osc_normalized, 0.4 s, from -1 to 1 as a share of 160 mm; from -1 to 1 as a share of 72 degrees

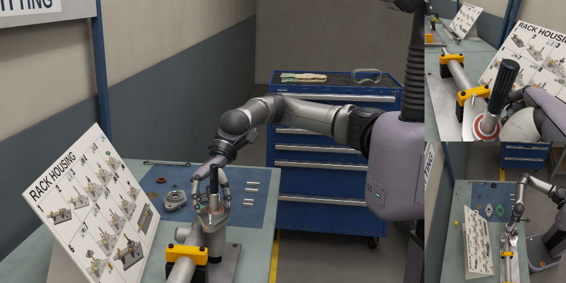R 482 0 142, -14 52 -84, 97 23 -1, 32, tips 13 9 105, 13 70 105, 5 36 61, -8 34 55. Base. Camera 593 850 572, -12 -94 -31, -99 13 -1

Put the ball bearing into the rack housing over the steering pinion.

[-0.005, -0.002, 0.050, 0.000, 0.000, 0.000, 0.30, -0.004, 0.022, -0.006, 0.000, -0.020, 0.000, 0.000, 0.000, 0.000, 0.000, 0.000, 0.000, 0.000, 0.000, 0.000]
